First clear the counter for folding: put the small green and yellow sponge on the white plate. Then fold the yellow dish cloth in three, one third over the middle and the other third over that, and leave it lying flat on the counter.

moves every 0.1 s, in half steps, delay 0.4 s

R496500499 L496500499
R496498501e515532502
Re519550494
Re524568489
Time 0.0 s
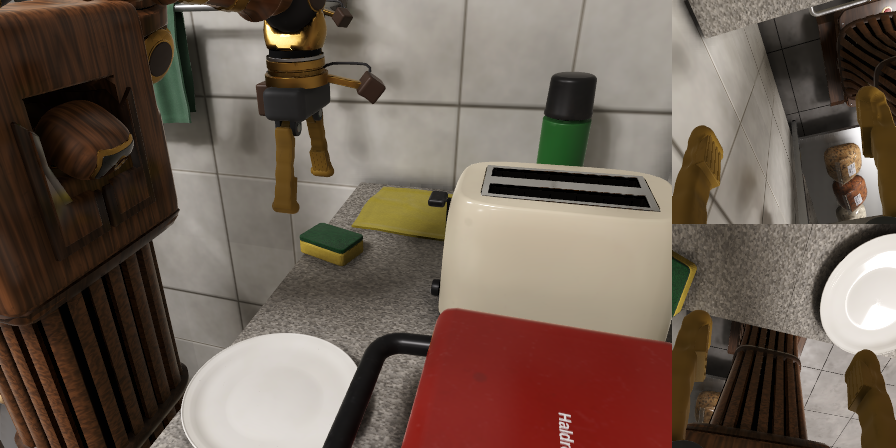C527 R487560391500600500466500406100e437490335 L485548491499600500466499406100e434451449

Re526580488
R498504513502502499495e527576500
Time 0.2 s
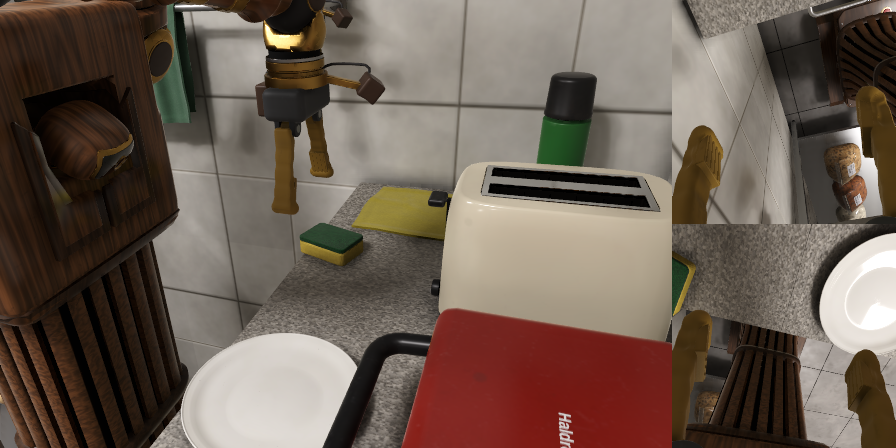C527 R487560391500600500466500406100e437490335 L484548490498600500466499406100e434451449

R498512534504508499500e526562515
R499522565508514498500
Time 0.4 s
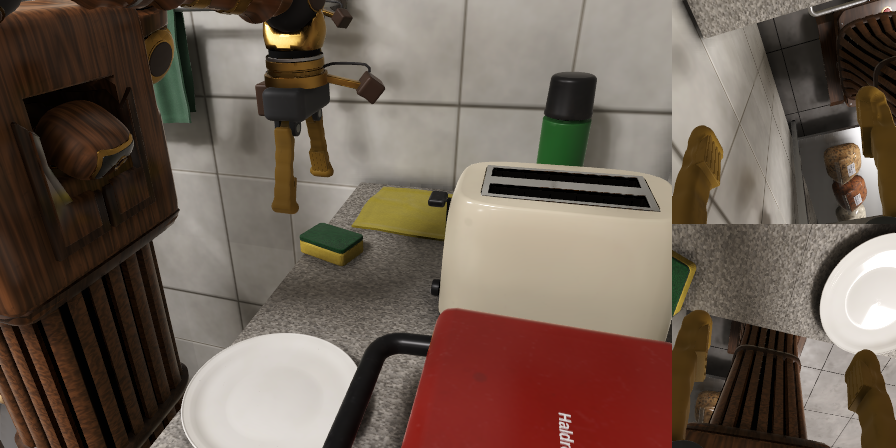C527 R487560391500600500466500406100e437492334 L484548491498600500466499406100e434451449

R497534593510518497500
R498542616511522497500
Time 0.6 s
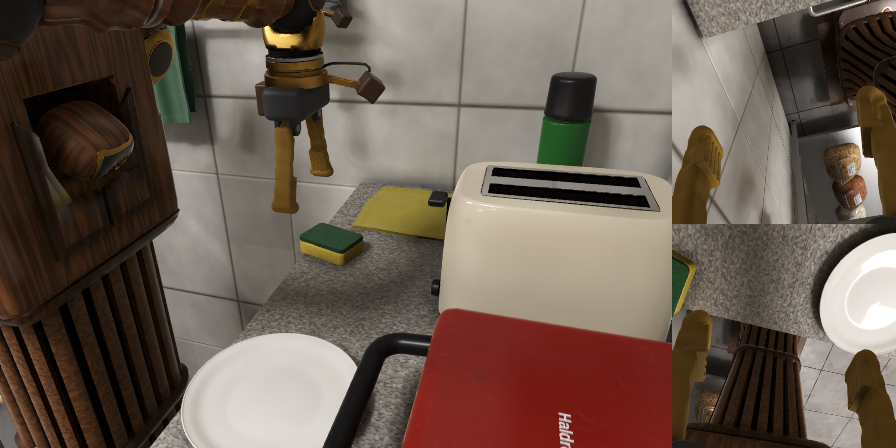C527 R487559391500600500466500406100e438496333 L484548490498600500466499406100e434451449

R497546626513524496500
R498550630516526497500
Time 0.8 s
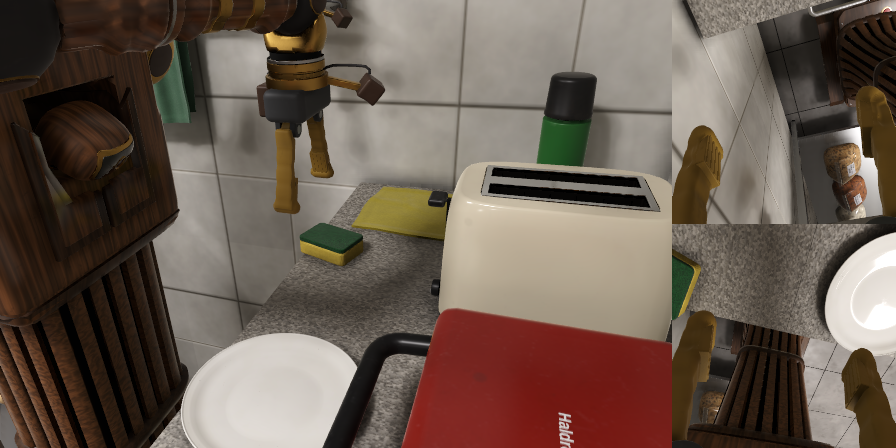C527 R487561394500600501464501407095e440501333 L484548490498600500466499406100e434451449

R498554630518528497500
R499562626516526497500e522568585
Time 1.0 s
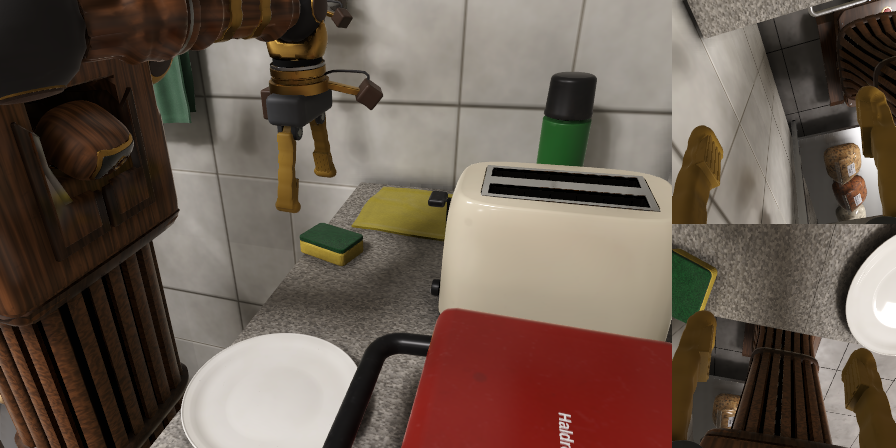C527 R488563401501600504459504409095e442503336 L484548490498600500466499406100e434451449

R496570618511520497500e519574588
R496572604510514497500e512570582
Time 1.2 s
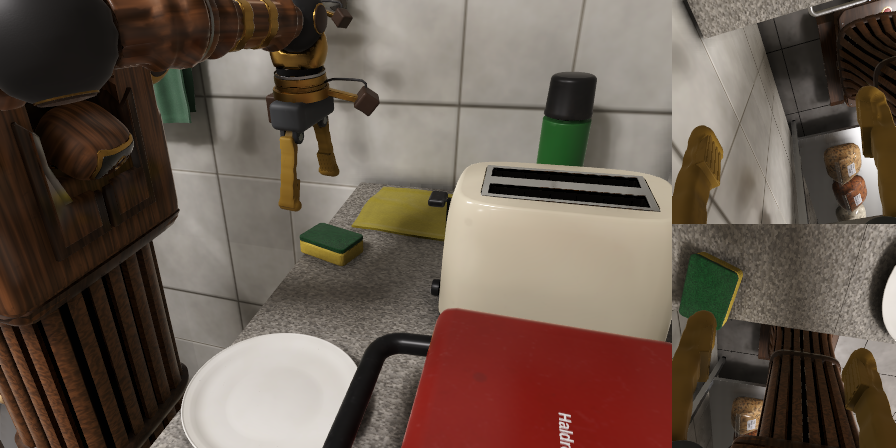C527 R488567411502600507454507412095e444505342 L484548490498600500466499406100e434451449

R496568583e507564571
R497554557505506496500e502548549
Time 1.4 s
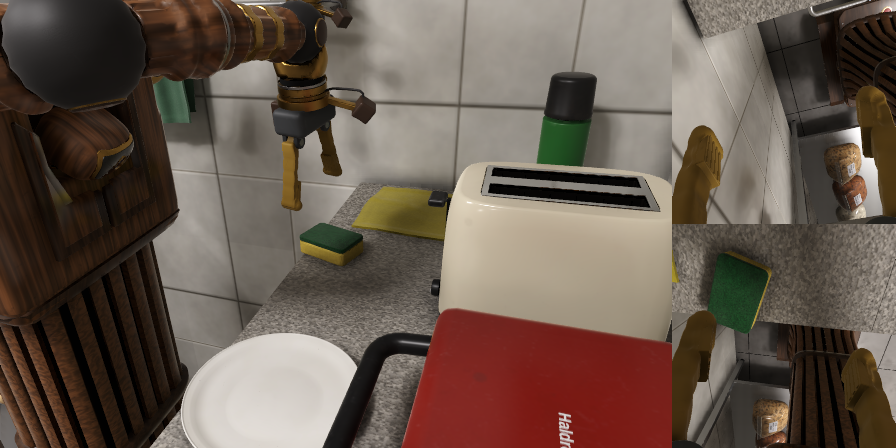C527 R488572421503599511447511416095e446508349 L484548490498600500466499406100e434451449

R497532532
hold
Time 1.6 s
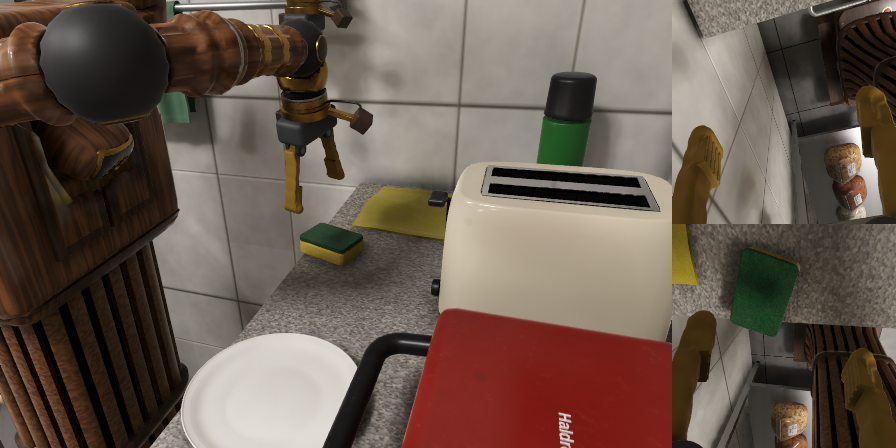C527 R488576428504599513443513419095e448513356 L484548490498600500466499406100e434451449

hold
hold
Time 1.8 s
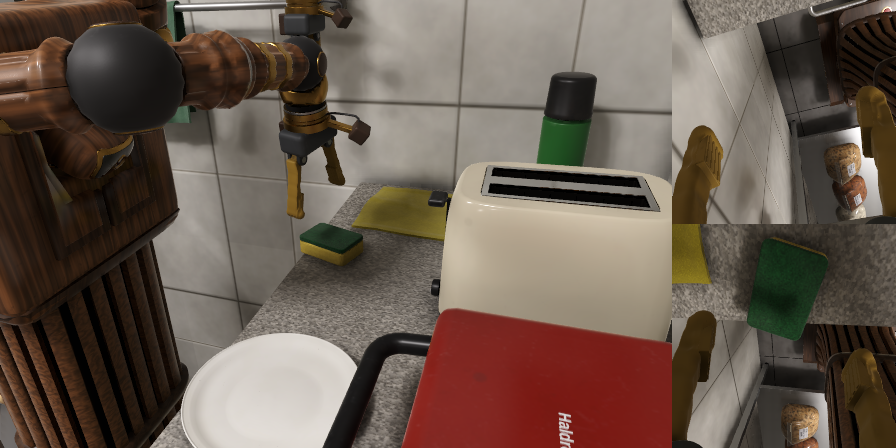C527 R488583437505599515441515421095e449517362 L484548491498600500466499406100e434451449

hold
hold
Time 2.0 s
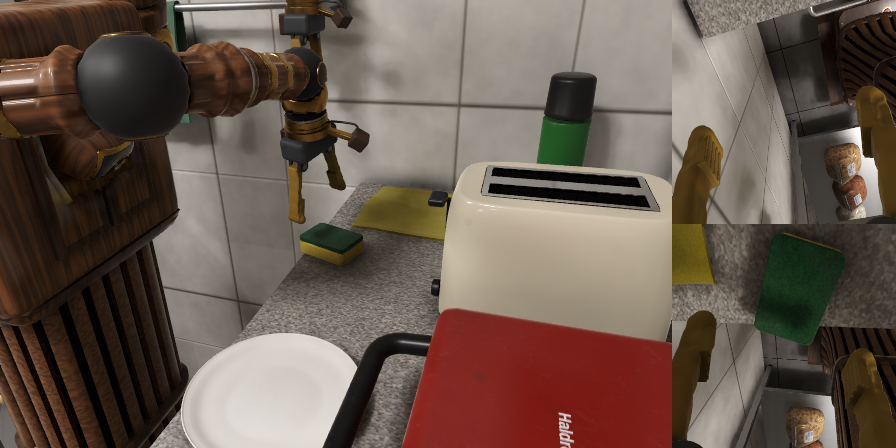C527 R488585439505599516440516422095e449519365 L484548490498600500466499406100e434451449

hold
R494498500
hold
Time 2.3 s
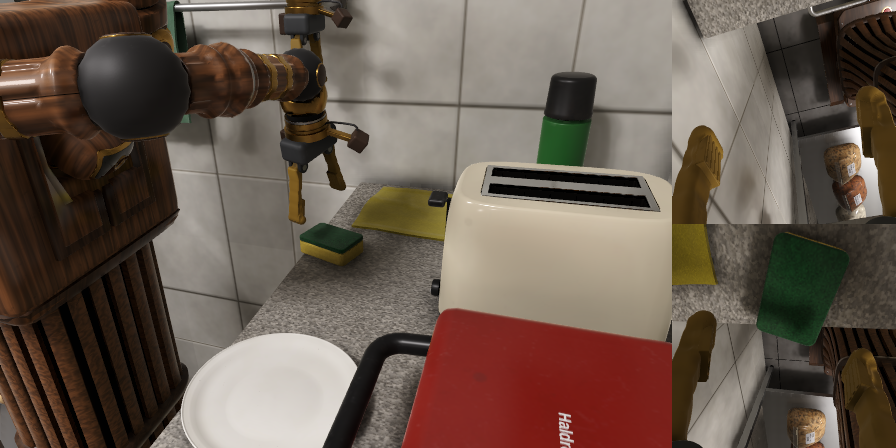C527 R488586440506598516440517422095e449519365 L484548490498600500466499406100e434451449

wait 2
R500518500
R506540498
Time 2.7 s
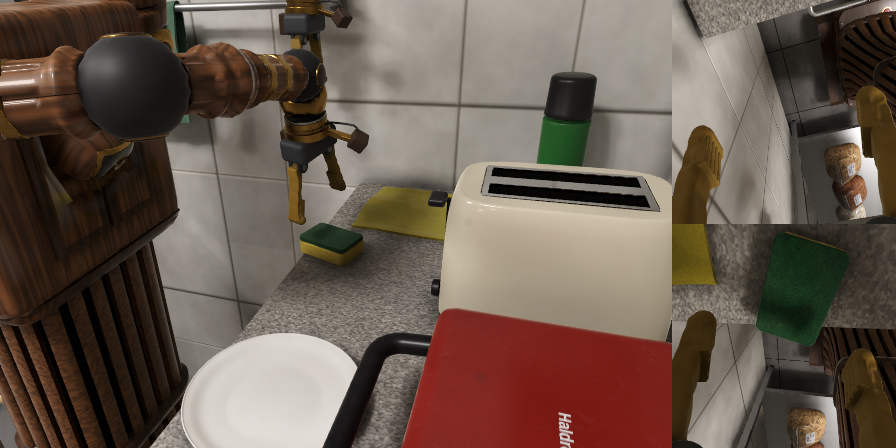C527 R488586440506598516440517422095e449519365 L484548490498600500466499406100e434451449

R511568497498498501500
R515582495
R515578493
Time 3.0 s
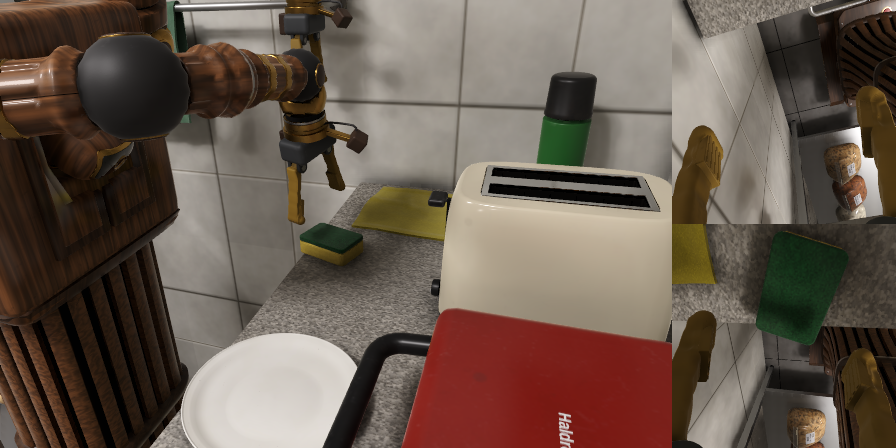C527 R488586440506598516440517422095e449519365 L484548490498600500466499406100e434451449

R511564495
R505540496
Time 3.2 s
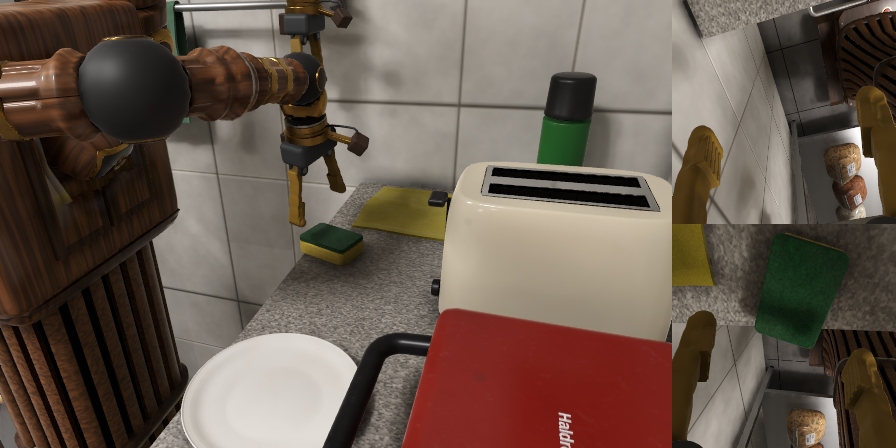C527 R489588439506598516440517422095e449520365 L484548490498600500466499406100e434451449

R501520498
hold
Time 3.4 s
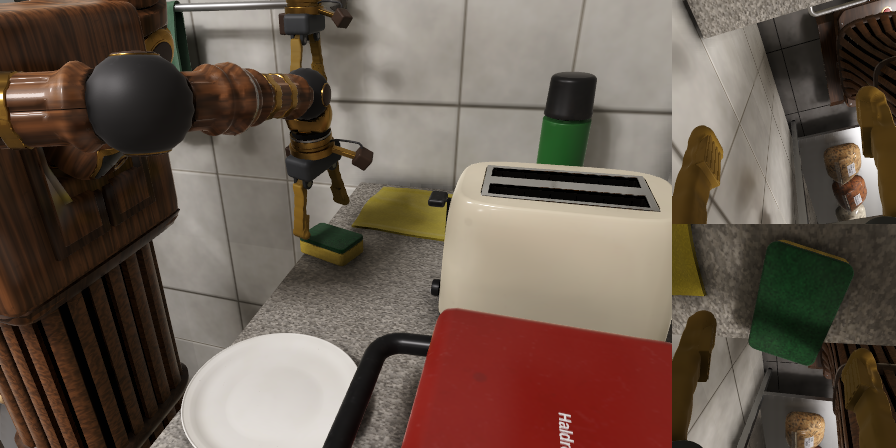C527 R490594439505599516440516421095e449524367 L484548490498600500466499406100e434451449

hold
hold
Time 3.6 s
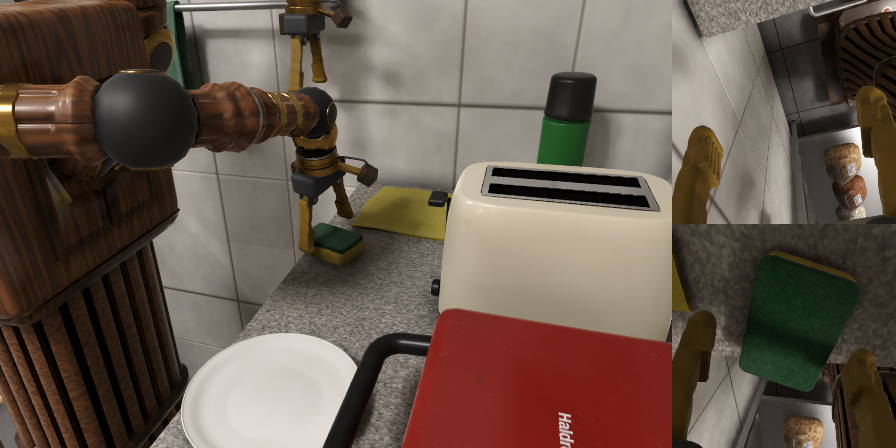C527 R491599439505599516441516421095e449528368 L484548490498600500466499406100e434451449

R496498499500500500460
R496498501500500500460
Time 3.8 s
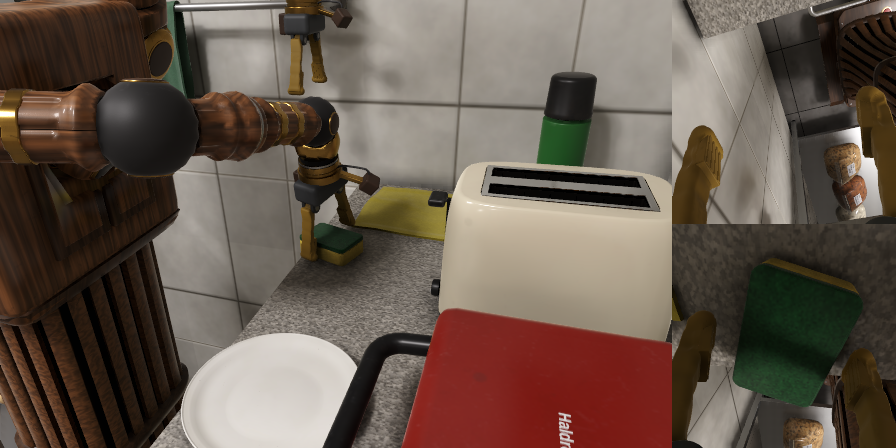C527 R492603438505599516441516421095e449529368 L484548490498600500466499406100e434451449

R496498501500500500461
hold
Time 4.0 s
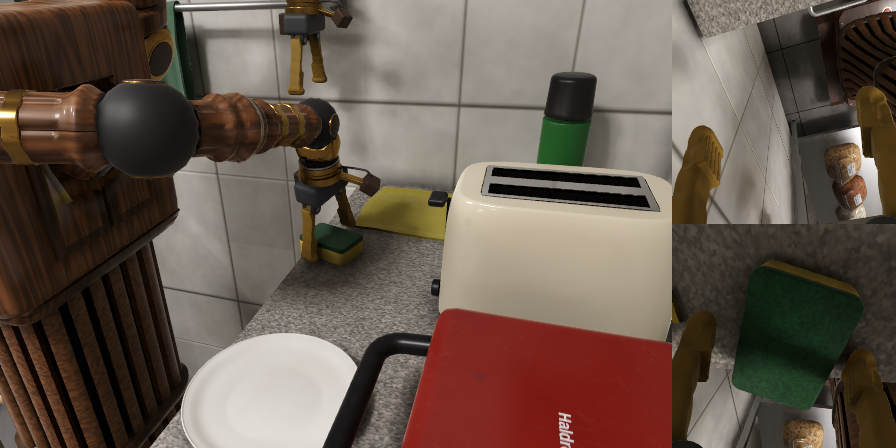C527 R492603438505599516441516421095e449529368 L484548490498600500466499406100e434451449

hold
hold
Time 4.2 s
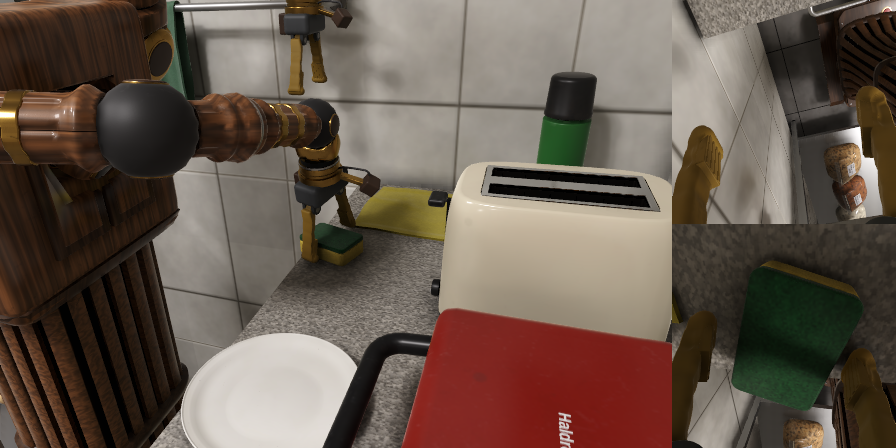C527 R492603438505599516441516421090e449529368 L484548490498600500466499406100e434451449

R496494499
R496472499
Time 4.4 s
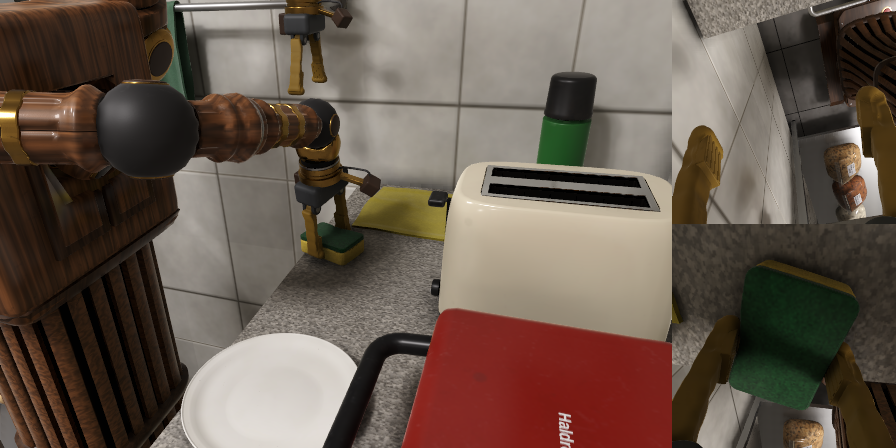C527 R492603438505599516441516421055e449530368 L484548490498600500466499406100e434451449

R494444494
R491420469
R486412440
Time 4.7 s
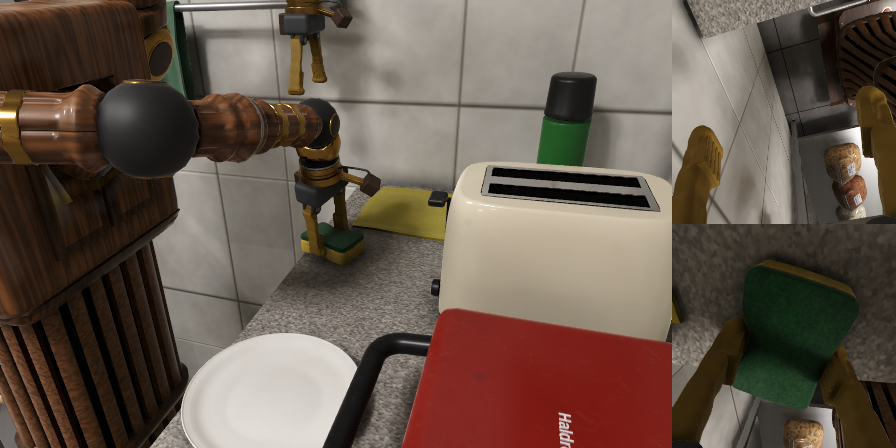C527 R492603438505599516441516421052e449530368 L484548490498600500466499406100e434451449

R479432402
R475456376
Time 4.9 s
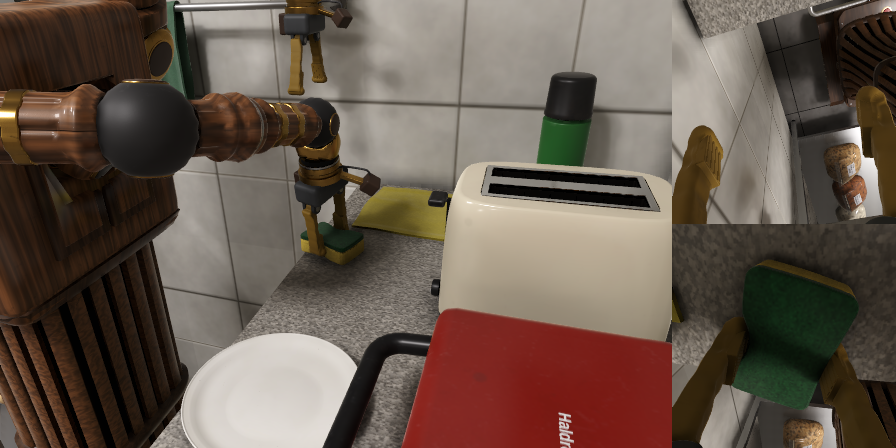C527 R492603438505599516441516421052e449529368 L484548490498600500466499406100e434451449

R471480358
R470492352
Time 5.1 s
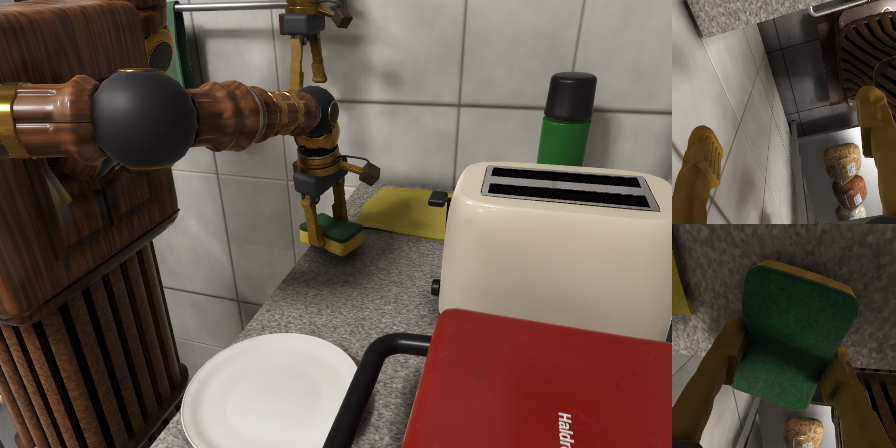C527 R492597437505599516441516421052e449526366 L484548491498600500466499406100e434451449

R471498350
R469500351
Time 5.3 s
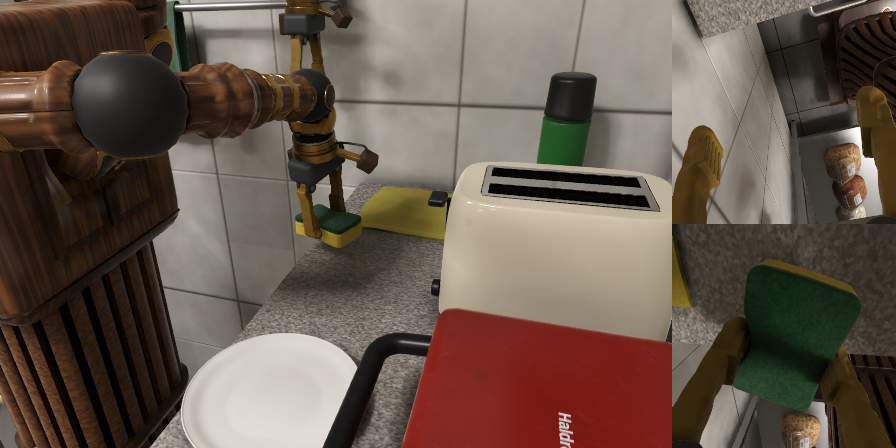C527 R491590431506599516441516421052e449521359 L484548491498600500466499406100e434451449

R469500351
R469500351
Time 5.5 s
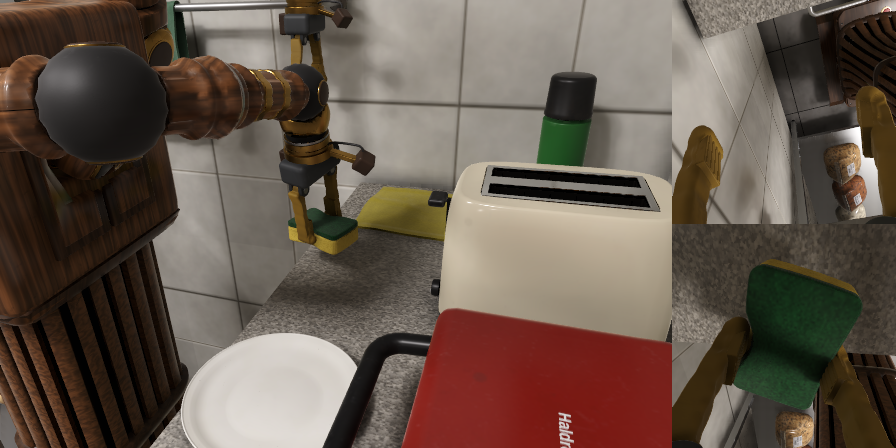C527 R489588420506598516441517421052e448519348 L484548490498600500466499406100e434451449

R469500349
R469502349
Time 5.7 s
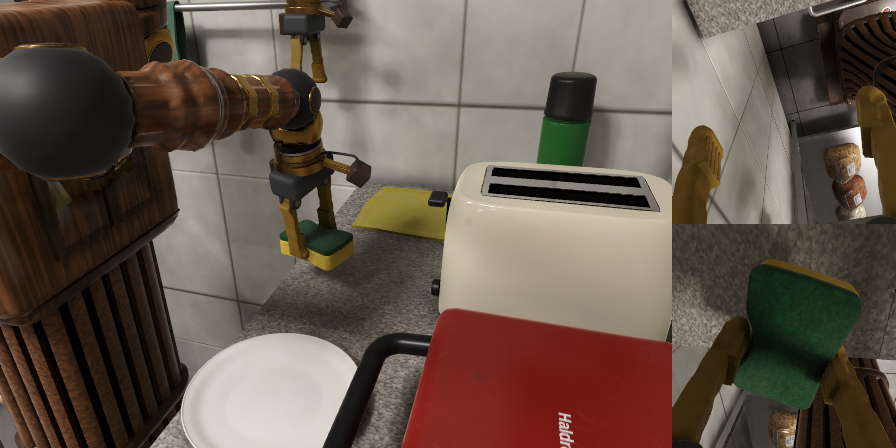C527 R487588409506598516441517421052e445518336 L484548490498600500466499406100e434451449

R469504349498502501500e422520402
R470510352
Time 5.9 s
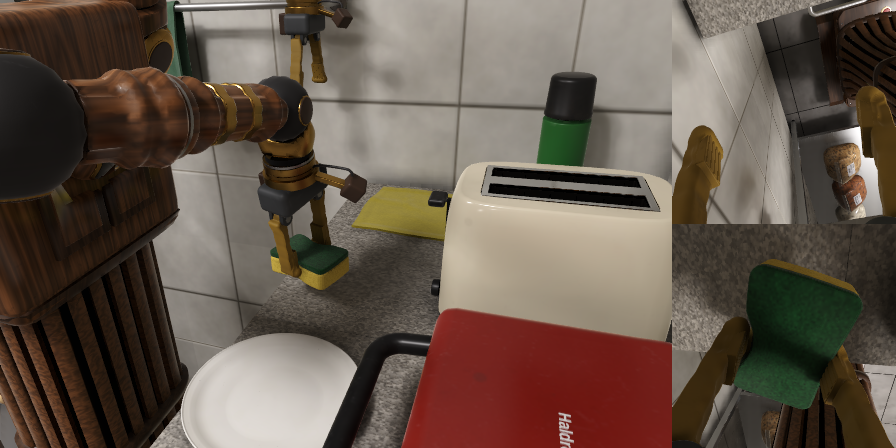C527 R485588397506598516441517421052e440517326 L484548490498600500466499406100e434451449

R474534372
R479558396
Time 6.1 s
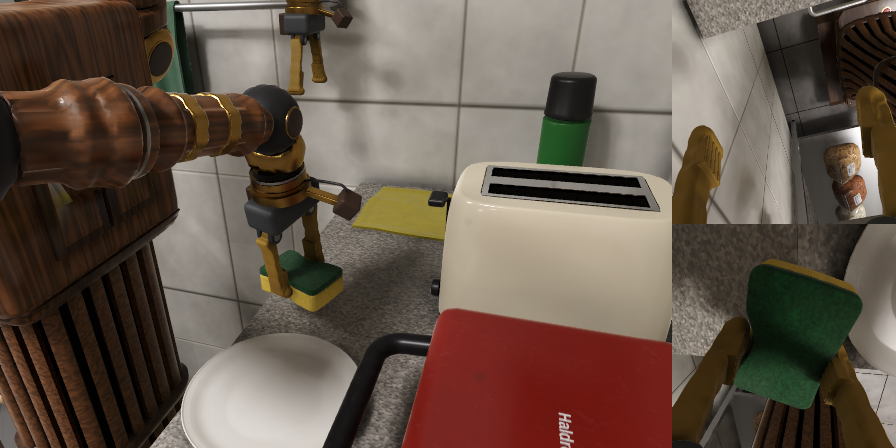C527 R483588386506598516441517421052e435516317 L484548490498600500466499406100e434451449

R484572434
R489570464
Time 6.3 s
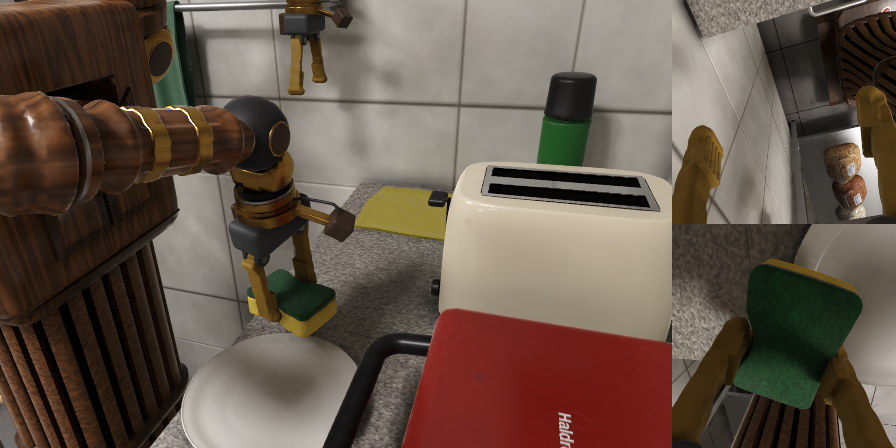C527 R480588374506598516441517421052e428517308 L484548490498600500466499406100e434451449

R494548487
hold
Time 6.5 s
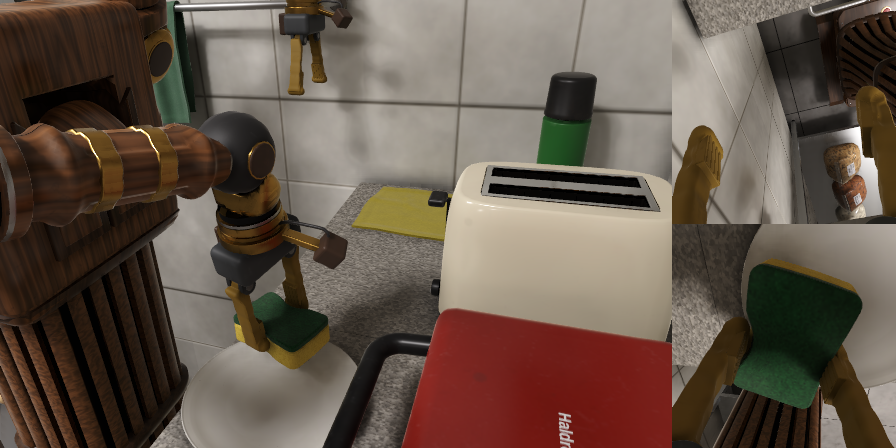C527 R478589362506598516440517422052e421518301 L484548490498600500466499406100e434451449

R496508501500500500500
hold
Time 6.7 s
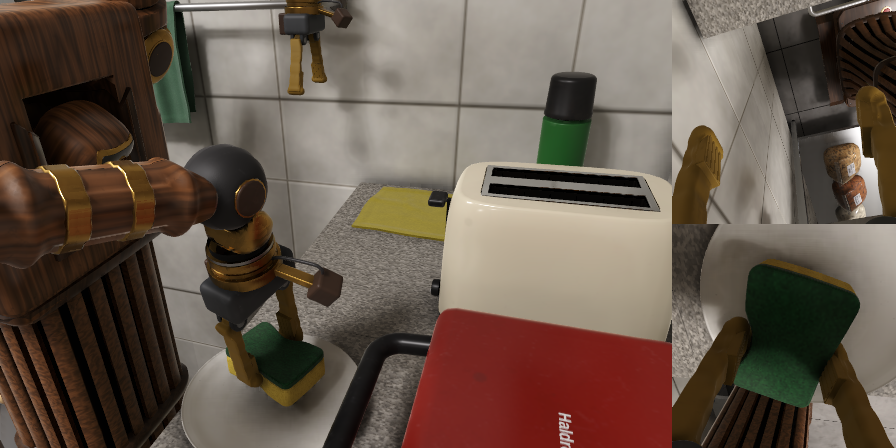C527 R477595356506599516440516422052e417521298 L484548490498600500466499406100e434451449

hold
hold
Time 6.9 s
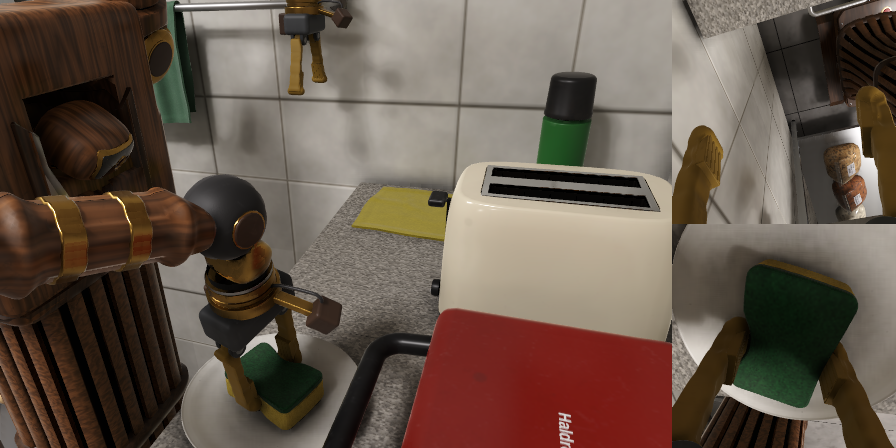C527 R476600354506599516440516422052e417523297 L484548490498600500466499406100e434451449

hold
R496498501500500500533 L507512488500486500460
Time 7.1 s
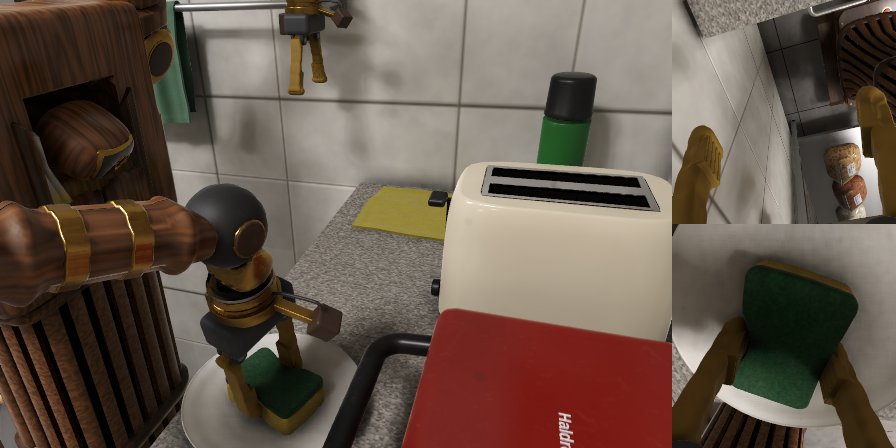C527 R477601354506599516440516422052e417524297 L484548490498600500466499406100e434451449

L515524474500470500460
L524538461500458500460
R498496501 L526542456499452498460e558540464
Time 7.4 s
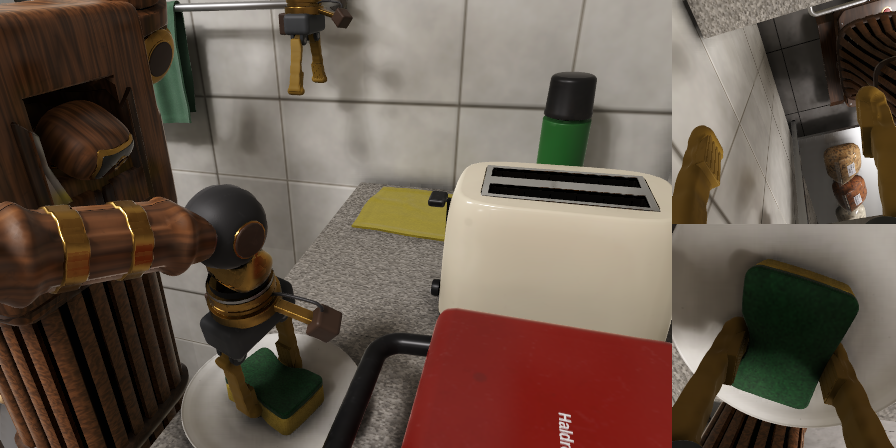C527 R476601354506599516440516422052e417524297 L484548490498600500466499406100e434451449

R498478501 L526546461499450498461e555536475
R496456501 L525546465499450498500e555532488
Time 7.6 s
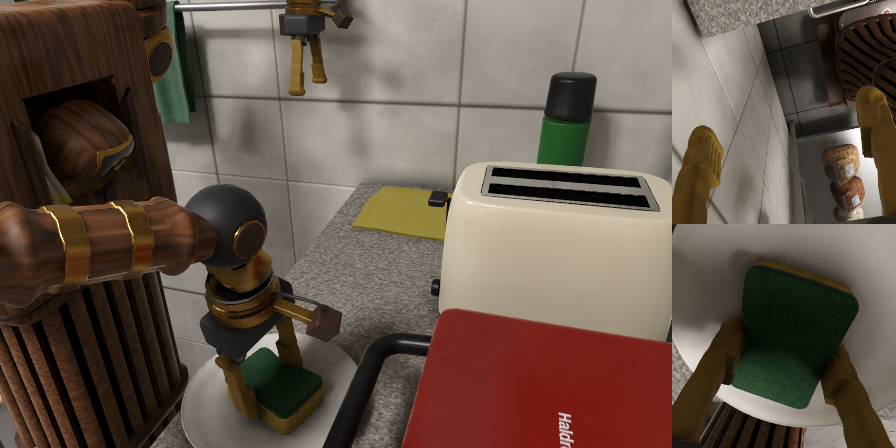C527 R476601354506599516440516422060e417524297 L485549490498600500469499405095e434451449

R496426501 L525550473499450498500e559530501
R492404500 L526552482499450498500e561530509
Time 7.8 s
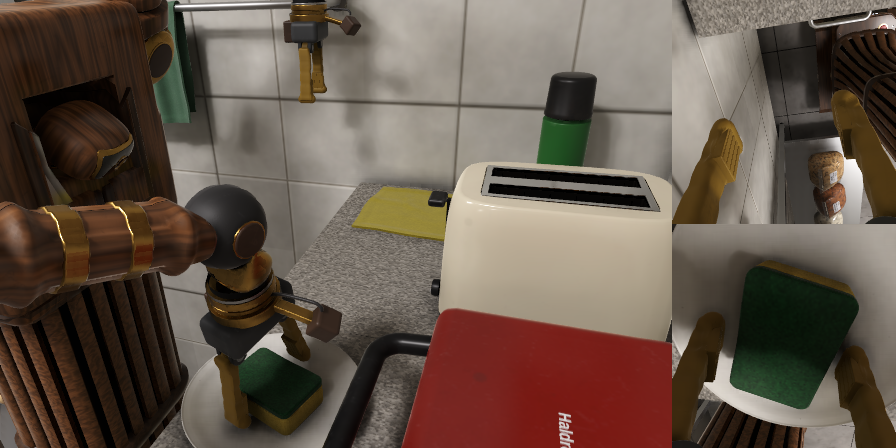C527 R476601354506599516440516422085e417524297 L487552486498600500481499402059e437453446

R482390497 L525556492501448498500e567534515
R470384492 L526558503499448498500
